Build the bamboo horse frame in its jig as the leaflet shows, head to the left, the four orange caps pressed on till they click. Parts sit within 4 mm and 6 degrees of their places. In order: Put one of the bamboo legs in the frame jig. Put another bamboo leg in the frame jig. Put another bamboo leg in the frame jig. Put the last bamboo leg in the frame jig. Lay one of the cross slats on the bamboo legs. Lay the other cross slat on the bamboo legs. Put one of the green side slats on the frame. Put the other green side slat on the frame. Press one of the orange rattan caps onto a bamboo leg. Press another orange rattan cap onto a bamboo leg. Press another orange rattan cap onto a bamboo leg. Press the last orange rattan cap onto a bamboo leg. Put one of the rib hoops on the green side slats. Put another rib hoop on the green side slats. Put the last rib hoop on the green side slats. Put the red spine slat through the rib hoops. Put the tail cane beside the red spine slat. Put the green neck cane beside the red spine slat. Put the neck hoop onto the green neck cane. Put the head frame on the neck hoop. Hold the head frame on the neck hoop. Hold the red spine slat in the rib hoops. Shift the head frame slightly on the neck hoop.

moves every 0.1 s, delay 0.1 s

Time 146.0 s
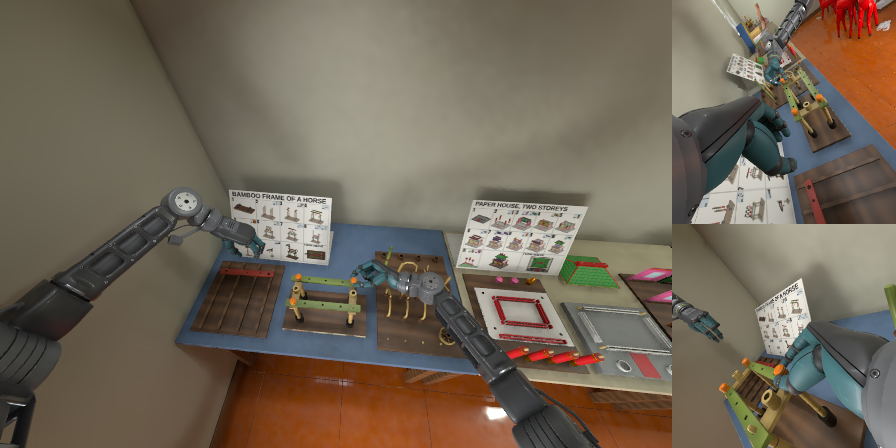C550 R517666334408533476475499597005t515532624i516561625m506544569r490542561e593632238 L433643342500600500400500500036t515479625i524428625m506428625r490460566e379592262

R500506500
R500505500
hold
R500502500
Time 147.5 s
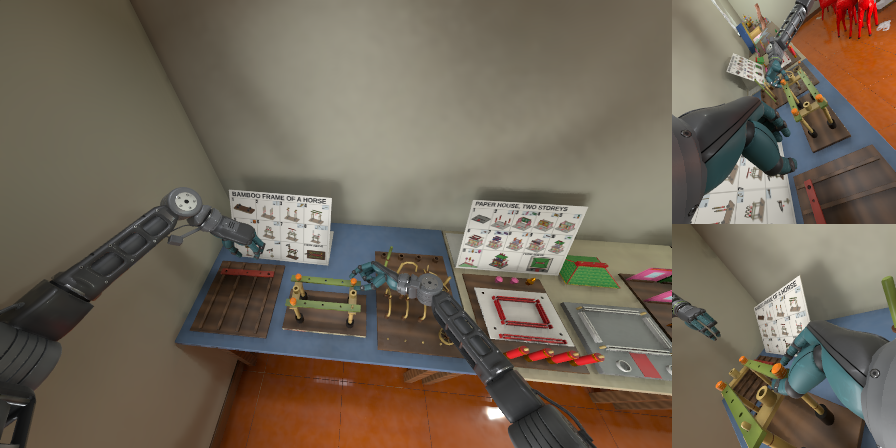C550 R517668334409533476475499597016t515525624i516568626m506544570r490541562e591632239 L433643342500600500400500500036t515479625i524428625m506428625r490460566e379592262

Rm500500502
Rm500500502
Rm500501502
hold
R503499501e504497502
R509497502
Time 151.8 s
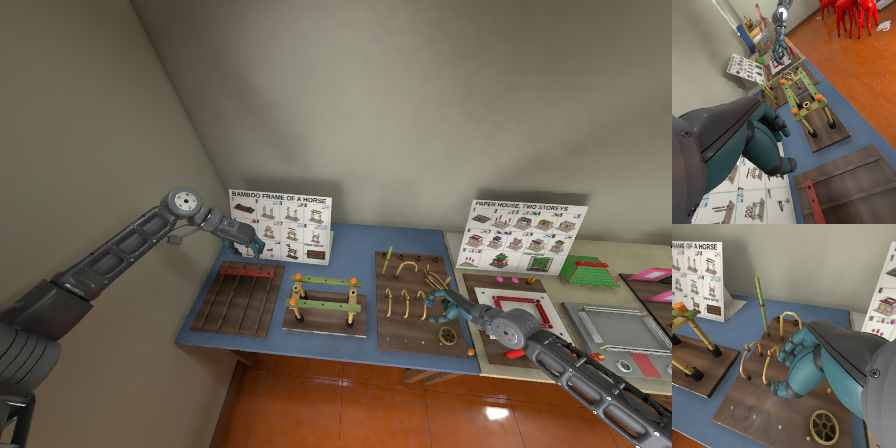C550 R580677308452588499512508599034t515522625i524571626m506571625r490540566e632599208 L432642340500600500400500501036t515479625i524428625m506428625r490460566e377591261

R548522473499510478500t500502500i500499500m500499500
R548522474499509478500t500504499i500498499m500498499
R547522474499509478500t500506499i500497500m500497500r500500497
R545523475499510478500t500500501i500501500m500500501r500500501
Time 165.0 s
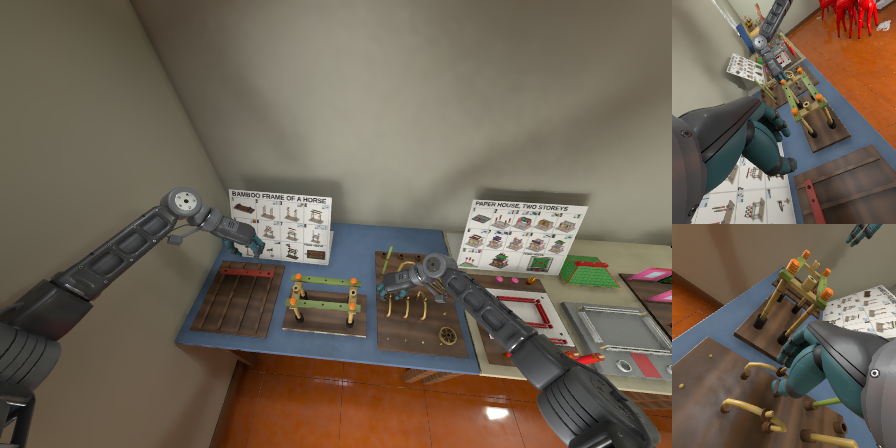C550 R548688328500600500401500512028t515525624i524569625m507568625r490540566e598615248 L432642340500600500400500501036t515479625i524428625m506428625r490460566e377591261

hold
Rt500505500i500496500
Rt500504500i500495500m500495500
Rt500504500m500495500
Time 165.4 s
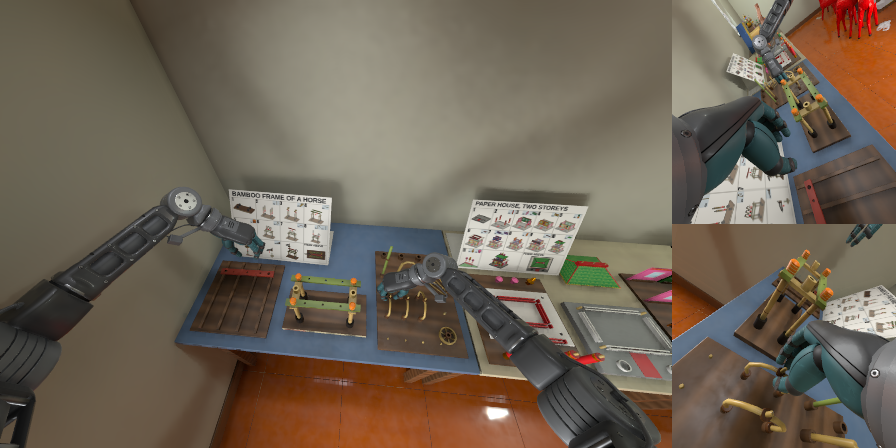C550 R548688328500600500401500512018t515530624i524564625m507563625r490540566e598615248 L432642340500600500400500501036t515479625i524428625m506428625r490460566e377591261

Rt500504500i500495500m500495500
Rt500504500i500495500m500495500
Rt500504500i500495500m500495500
Rt500504500i500495500m500495500
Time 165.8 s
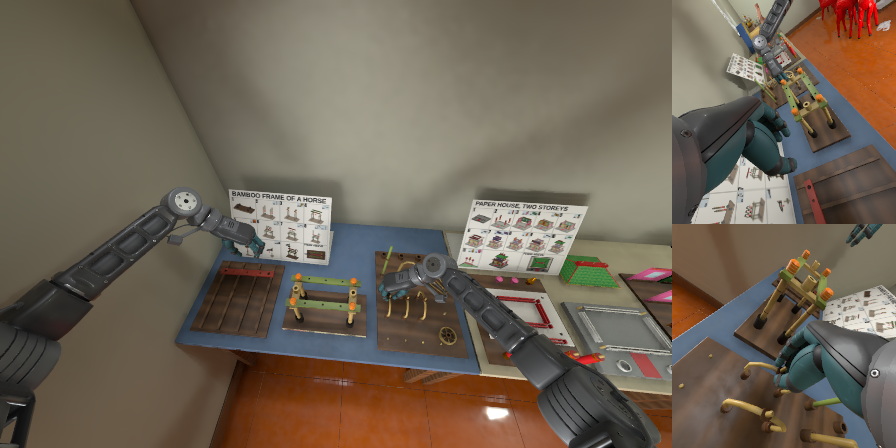C550 R548688328500600500401500512009t515534625i524559625m507558625r490540566e598615248 L432642340500600500400500501036t515479625i524428625m506428625r490460566e377591261

Rt500500499i499495500m499500500
Rt500505498i499498499m499498498r500500499
Rt501509497m499497498r500500497
Rt501507498i499500499m500498499
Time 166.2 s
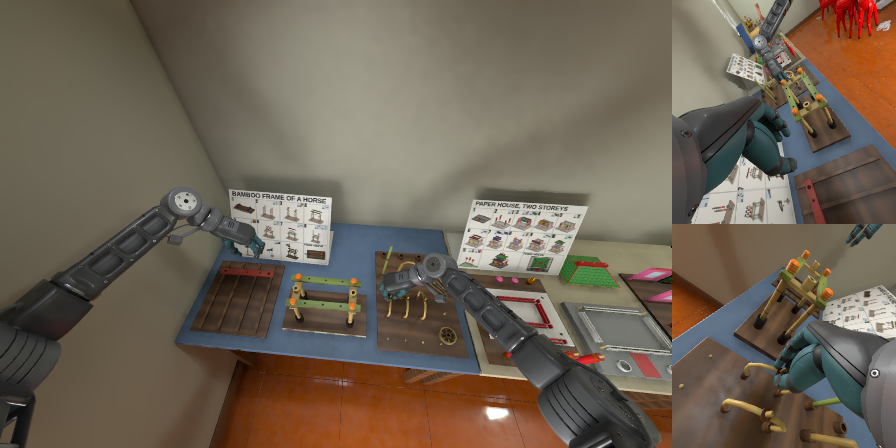C550 R548688328500600500401500512007t515534624i524557625m506556625r490541565e598615248 L432642340500600500400500501036t515479625i524428625m506428625r490460566e377591261

Rr500500497
R500495500t500504499i499498499r500500497
R500486500i500497499m500497499
R501472501
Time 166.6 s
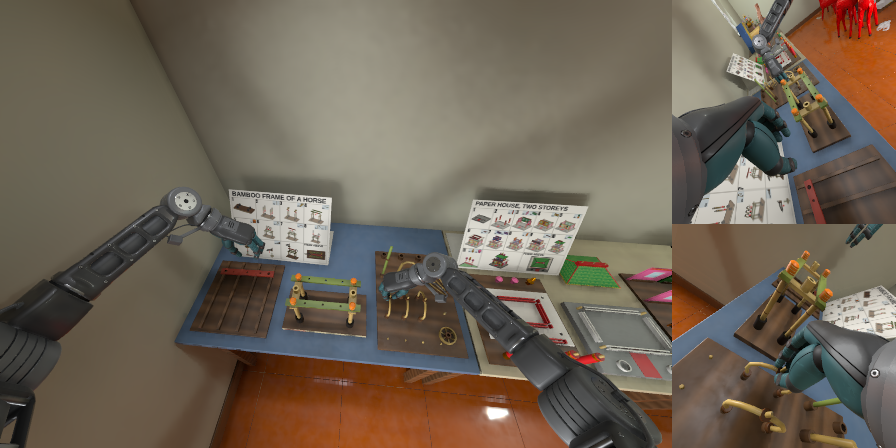C550 R548686328500600500401500512007t515535624i523557625m506556625r490541561e599614248 L432642340500600500400500501036t515479625i524428625m506428625r490460566e377591261

R501459501
R501448501
R500443500
R496442500t500505499r500501499e513477503
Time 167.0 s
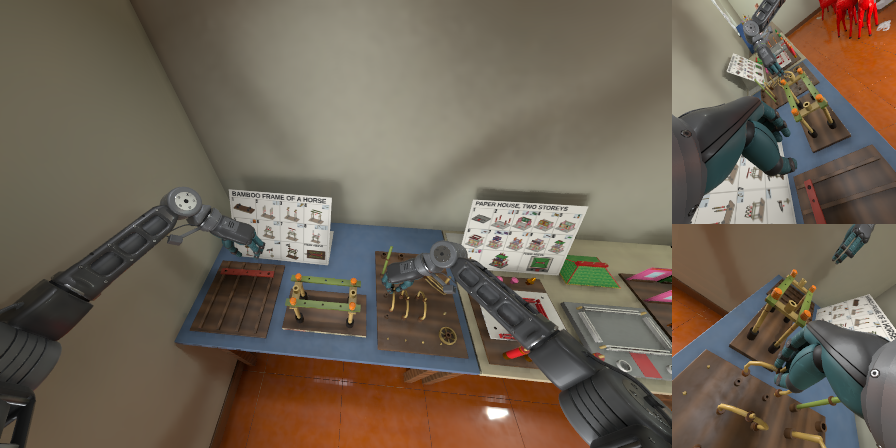C550 R548670328500600500401500512007t515535624i524557625m506556625r490541561e604610248 L432642340500600500400500501036t515479625i524428625m506428625r490460566e377591261

R489443500t501506499
R478447500500500500500r500501498
R466455498
R455464498t500506498i499497499
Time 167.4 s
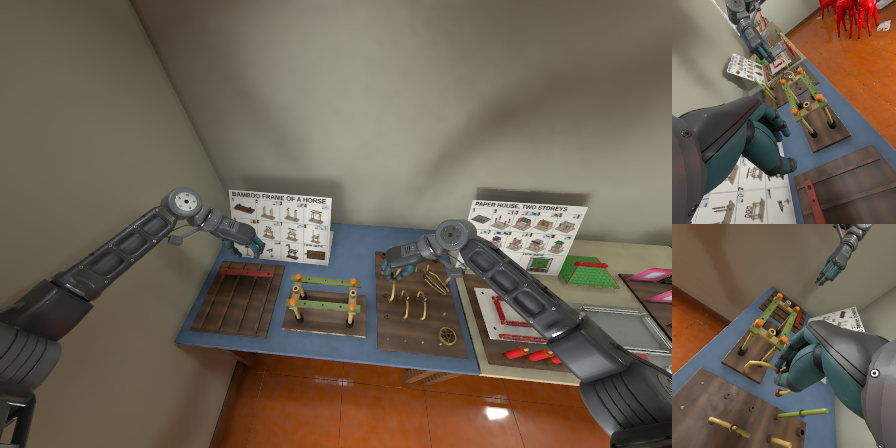C550 R543649330500600500401500511006t515535625i524557625m506556625r490542559e609603252 L433643342500600500400500500036t515479625i524428625m506428625r490460566e379592262

R448474498
R443482497e476494521
R442487497
R442489497
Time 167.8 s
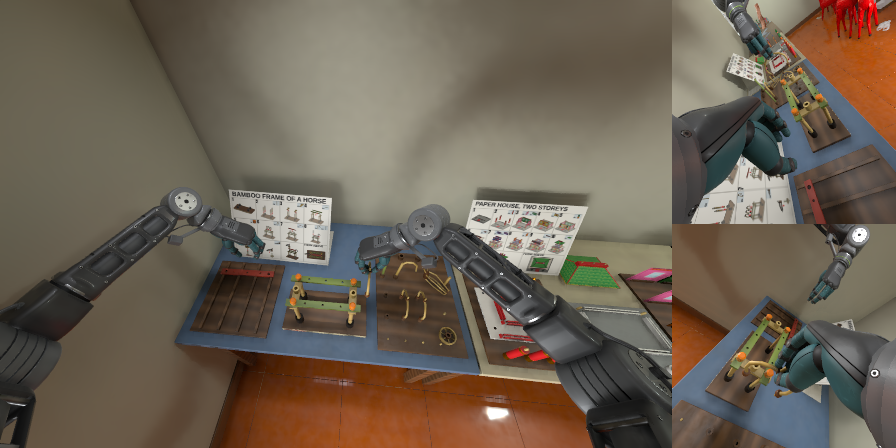C550 R522639329500600500401500511006t515535624i524557625m506556625r490542559e601600259 L433643342500600500400500500036t515479625i524428625m506428625r490460566e379592262

R442489497r500500499
R441489497
R441489497
R444495497e461493516
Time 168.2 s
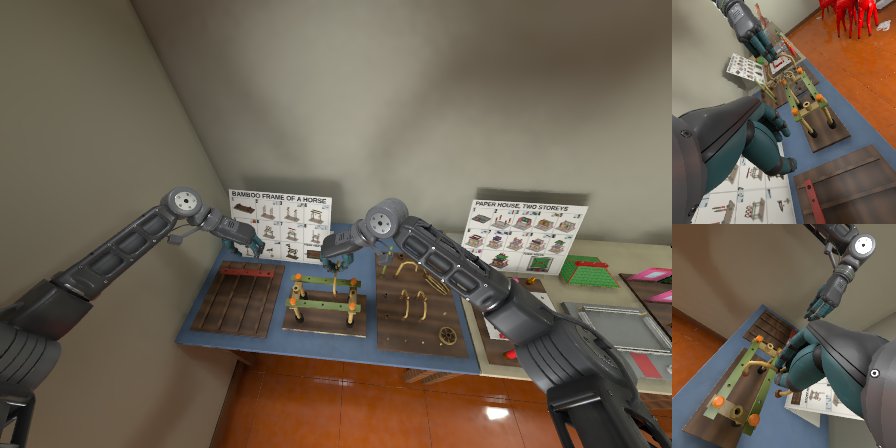C550 R494633326499600499401500511006t515535624i524557625m506556625r490542558e582597266 L432642340500600500400500501036t515479625i524428625m506428625r490460566e377591261

R448506497
R460518498
R476526498
R490525499
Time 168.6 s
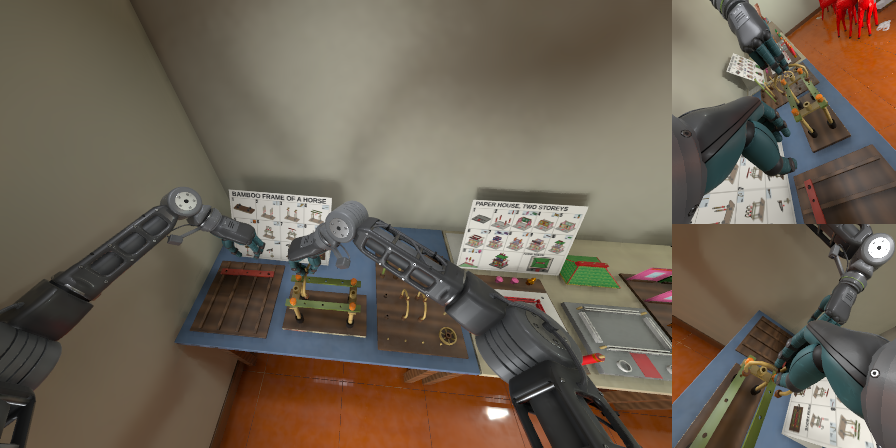C550 R478637325499600499401500511006t515535624i524557625m506556625r490542558e571597269 L432642340500600500400500501036t515479625i524428625m506428625r490460566e377591261

R498518500
R499510500
R500504500
R500502500
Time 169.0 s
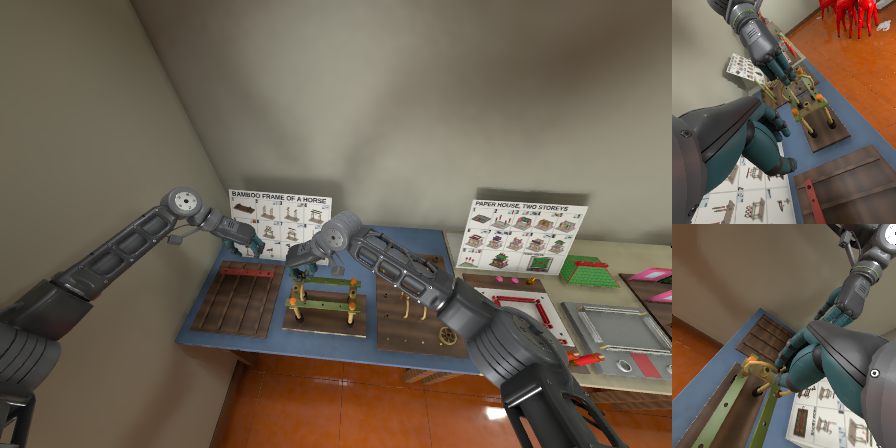C550 R476644325499600500401499511006t515535624i524557625m506556625r490542558e569600269 L432642340500600500400500501036t515479625i524428625m506428625r490460566e377591261

hold
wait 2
R500501500500498500500
R499502500500495500500
R498502501500494500500
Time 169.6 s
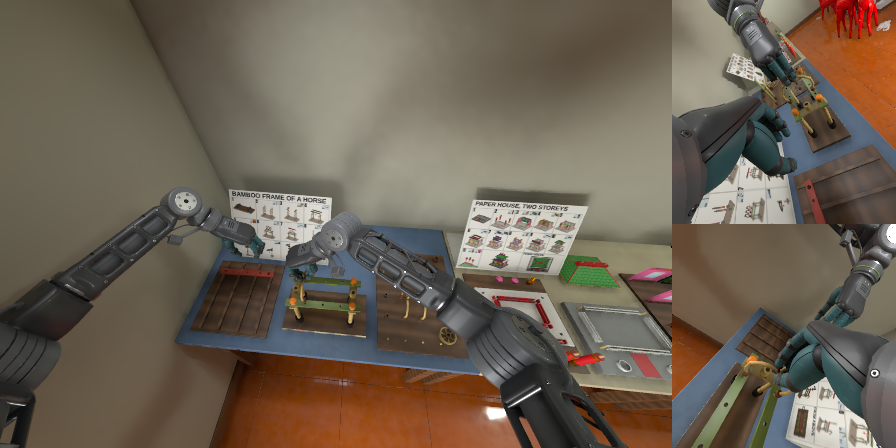C550 R477644325499600500401499511006t515535624i524557625m506556625r490542558e569600269 L432642340500600500400500501036t515479625i524428625m506428625r490460566e377591261

R498503501
R500504501
R500504500
R500504500
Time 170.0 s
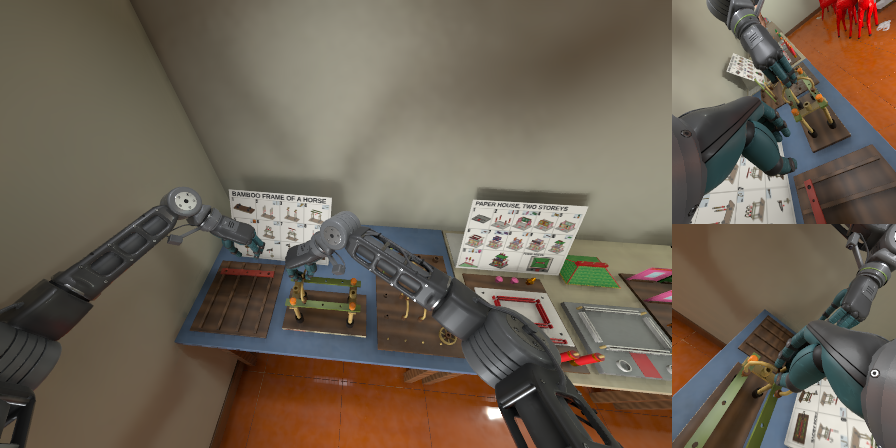C550 R476645326499600500400499505006t515535624i524557625m506556625r490542558e567601269 L432642340500600500400500501036t515479625i524428625m506428625r490460566e377591261

R500504500
R501504499501500501500
R502504499t499505499m500497499
R502504498501500502500
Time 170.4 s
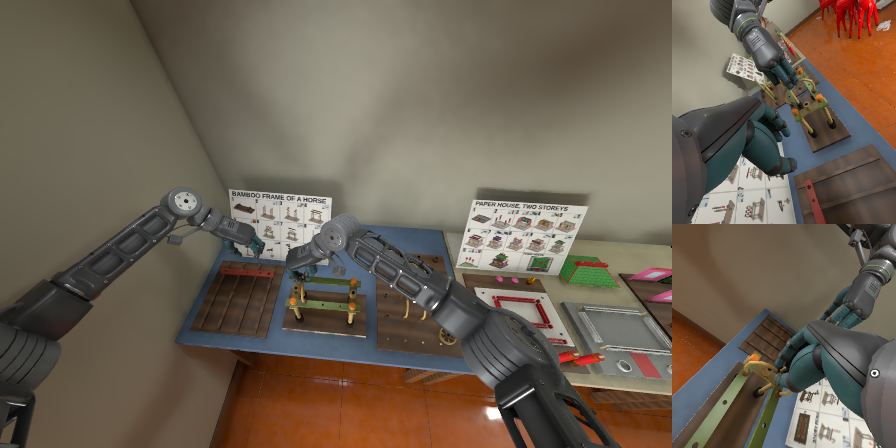C550 R476647326499600500400499505006t515535624i524557625m506556625r490542558e567602268 L432642340500600500400500501036t515479625i524428625m506428625r490460566e377591261

R502504499501500502500
R502504499501500502500
R501503499501500501500
hold
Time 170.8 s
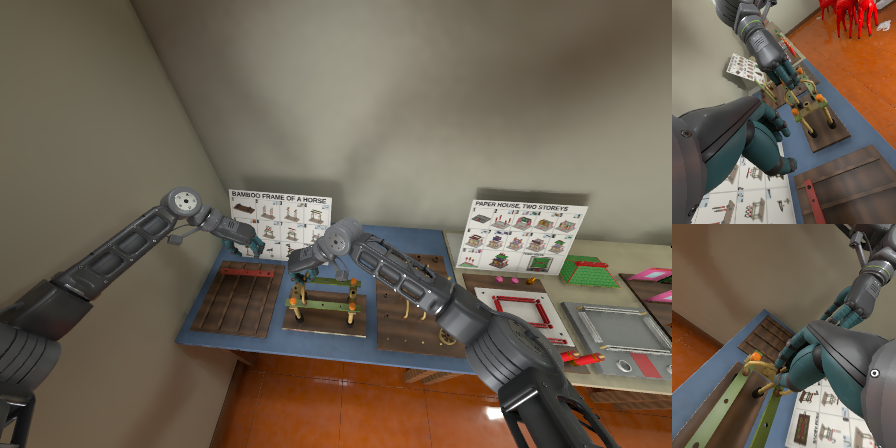C550 R477648325497600502400496505006t514535625i524557625m506556626r490542558e569603267 L432642340500600500400500501036t515479625i524428625m506428625r490460566e377591261

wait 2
Rt500504499
Rt500501500i500499500m500499500
Rt500499500i500501500m500501500
Rt500497500i500504500m500504500
Rt500495500i500506500m500506500
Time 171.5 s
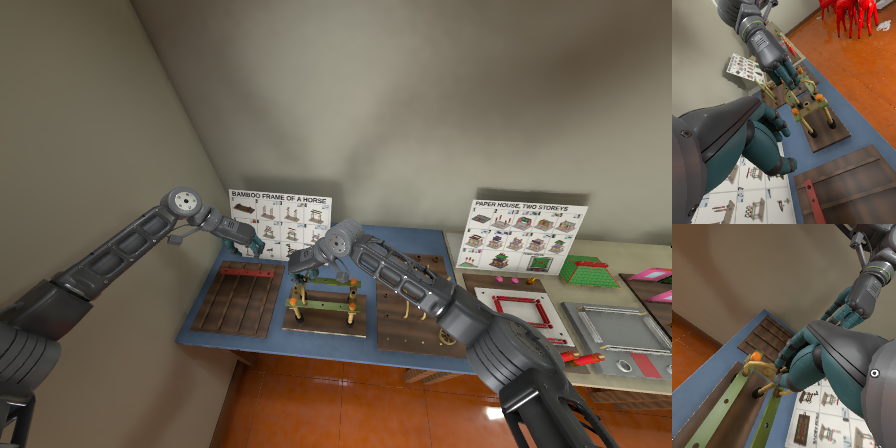C550 R477649325496600502400496505008t514534625i524558625m506557626r490542558e569604267 L432642340500600500400500501036t515479625i524428625m506428625r490460566e377591261

Rt501492500i500509500m500511500r500499504
Rt501495500i500506500m500508500r500499505
Rm500504500r500499506
Rr500500504
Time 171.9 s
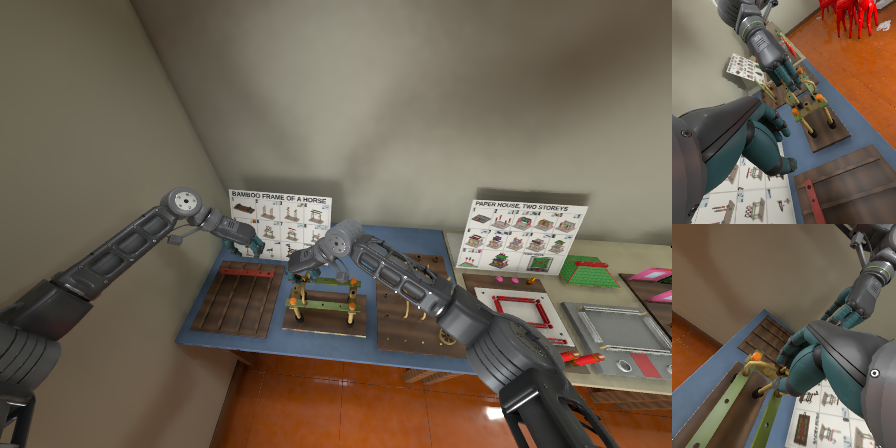C550 R477649325496600502400496505024t515527625i524566625m506567626r490541563e569604267 L432642340500600500400500501036t515479625i524428625m506428625r490460566e377591261

Rr500500503
R500498500
R500491500
R502481500
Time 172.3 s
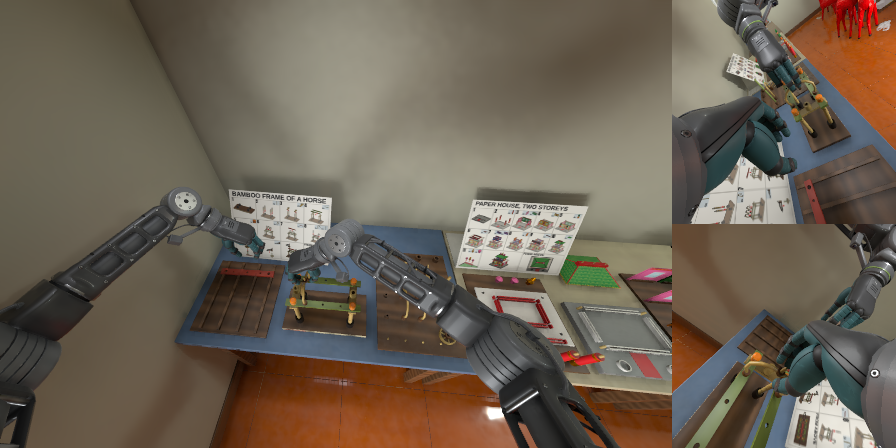C550 R477648325496600502400496505024t515527625i524566625m506566626r490541565e569604267 L432642340500600500400500501036t515479625i524428625m506428625r490460566e377591261

R511471501e512485504
R522469502
R538485502500501499500
R549508501
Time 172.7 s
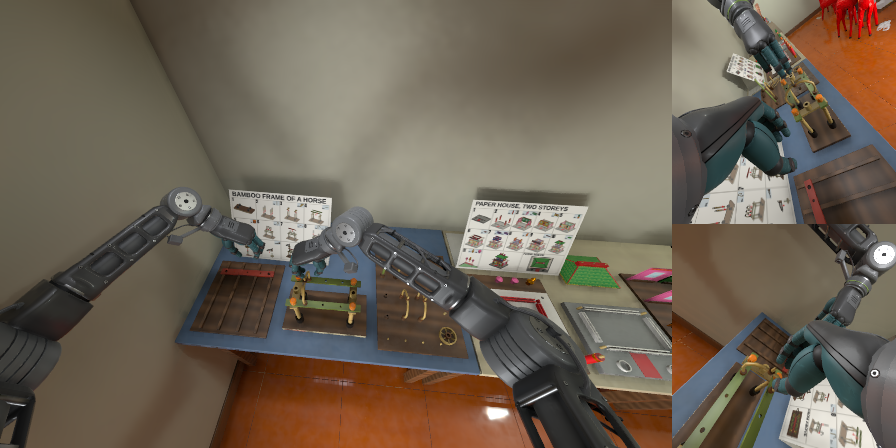C550 R484638327496600503400496505024t515527625i524566625m506566626r490541566e575600270 L433643342500600500400500500036t515479625i524428625m506428625r490460566e379592262

R555522501499501499500
R556525501
R555524502499501499500
R556524502499501499500e531505481
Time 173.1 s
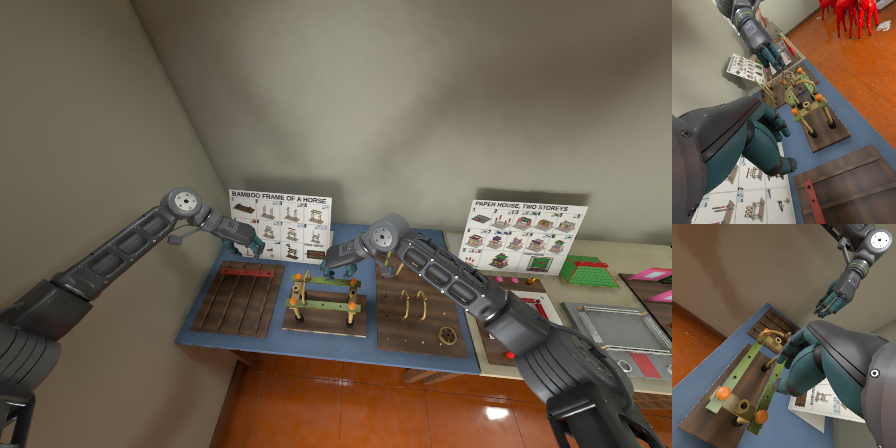C550 R509647327498600502400497507024t515527625i524566625m506566626r490541566e593604262 L433643342500600500400500500036t515479625i524428625m506428625r490460566e379591262

R555524502499501499500e529503481
R556524502499501500500e526504481
R555525502499501500500e523505481
R556524502499502499500
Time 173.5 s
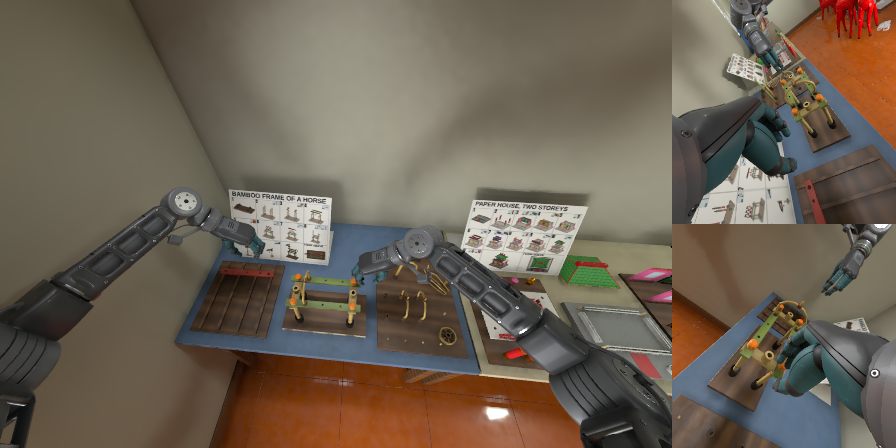C550 R531657328498600501400498508024t515527625i524566625m506566626r490541566e603606254 L433643342500600500400500500036t515479625i524428625m506428625r490460566e379592262

R555524502
R555524502499501499500
R553526502
R549528501499501499500
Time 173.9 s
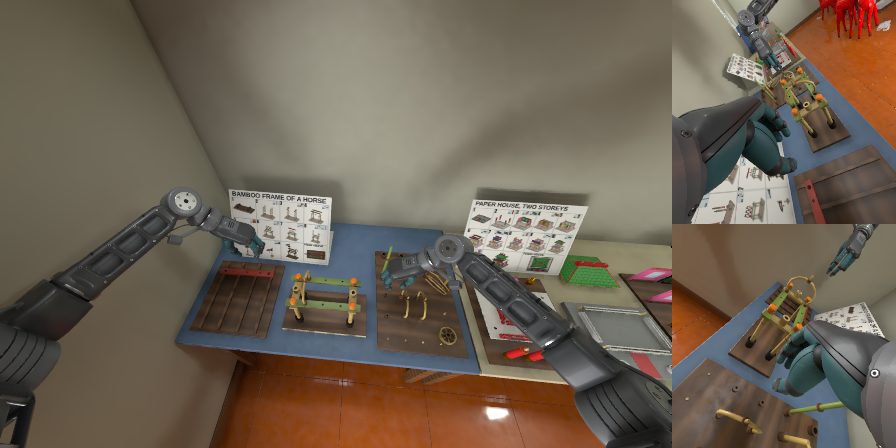C550 R550664327499600500401499510024t515527625i524566625m506566626r490541566e607606247 L432642340500600500400500501036t515479625i524428625m506428625r490460566e377591261

R535530501
R520529500
R508522500e497503500
R503514500
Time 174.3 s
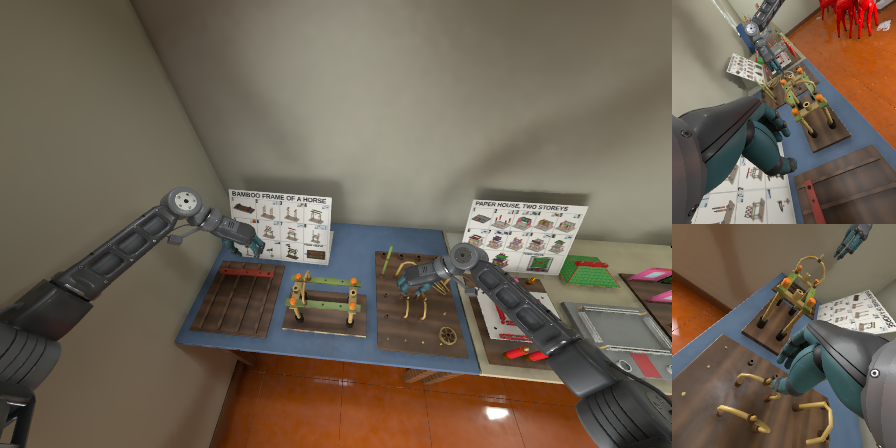C550 R563677326500600500401500511024t515527625i524566625m506566626r490541566e608609244 L432642340500600500400500501036t515479625i524428625m506428625r490460566e377591261

R501506501
R499503500
hold
hold
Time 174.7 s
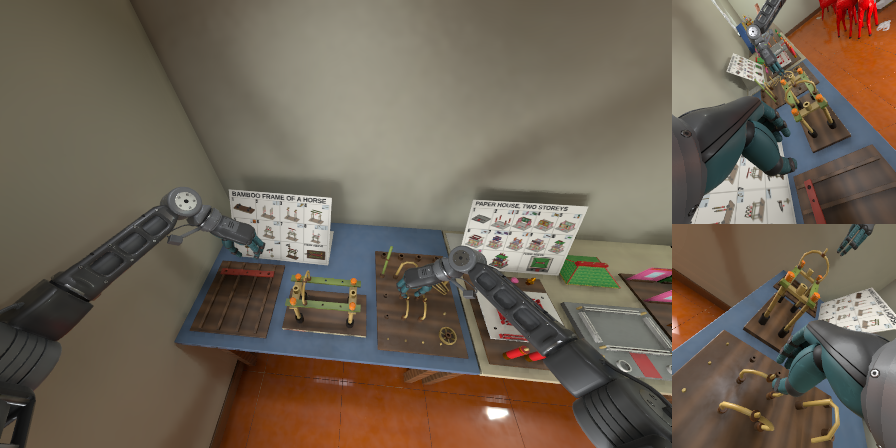C550 R564680329500600500401500511024t515527625i524566625m506566626r490541566e609610247 L433643342500600500400500500036t515479625i524428625m506428625r490460566e379591262

hold
R500506500
R500512499501500501500
R499518499
R499519499
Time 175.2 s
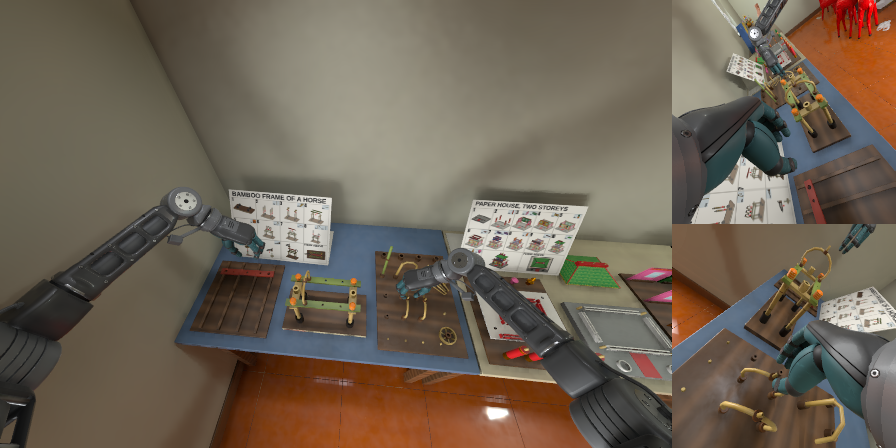C550 R564683328500600501401500511024t515527625i524566625m506566626r490541566e608611246 L433643342500600500400500500036t515479625i524428625m506428625r490460566e379592262

R499517500
R500512500
R501506500
hold
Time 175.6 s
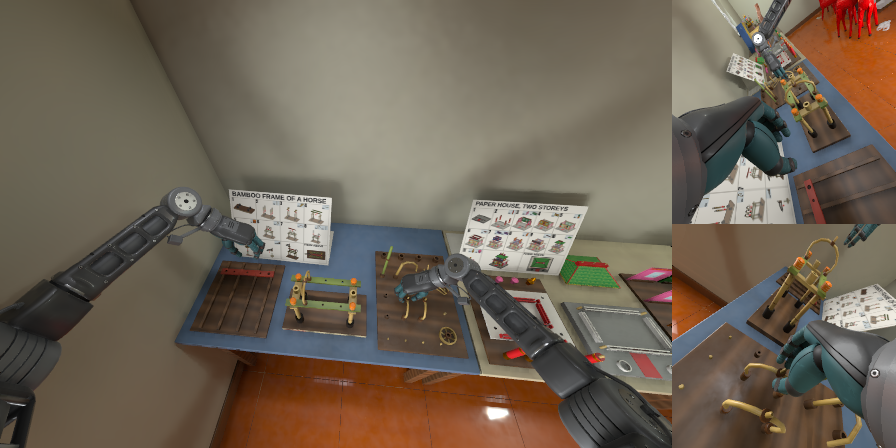C550 R563688326499600501401499511024t515527625i524566625m506566626r490541566e604613245 L432642340500600500400500501036t515479625i524428625m506428625r490460566e377591261

hold
Rt500506500i500495500m500494500
hold
Rt500506500i500495500m500494500
Rt500506500i500495500m500494500
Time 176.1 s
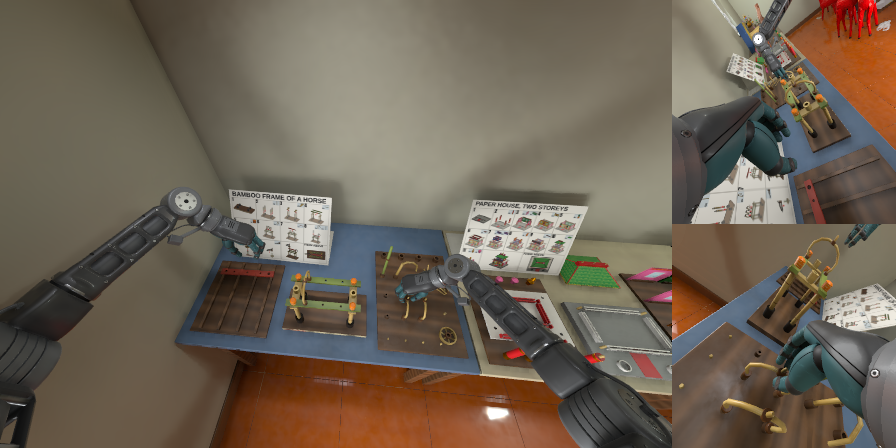C550 R564689328500600501401499511016t515531625i524563625m506562626r490541566e605614247 L433643342500600500400500500036t515479625i524428625m506428625r490460566e379591262

Rt500505500i500495500m500494500
Rt500505500i500495500m500494500
Rt500500499i500494500m500499499
Ri500496500
